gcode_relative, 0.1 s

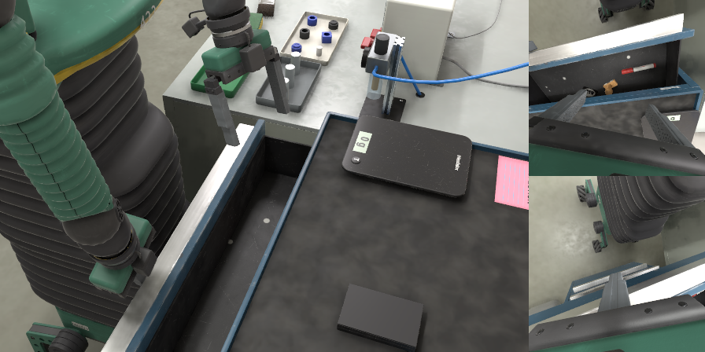R 306 -294 101, -4 32 -95, 2 95 32, 0. L 418 -43 275, 32 -14 -94, 43 90 0, 110. Camera 682 -762 891, -24 68 -70, 94 33 0

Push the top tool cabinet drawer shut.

T1 G91 G1 X21.2 Y-0.5 Z-0.2 A-1.9 B-1.9 C-0.3 S0.0
T2 G91 G1 X-0.1 Y0.0 Z0.0
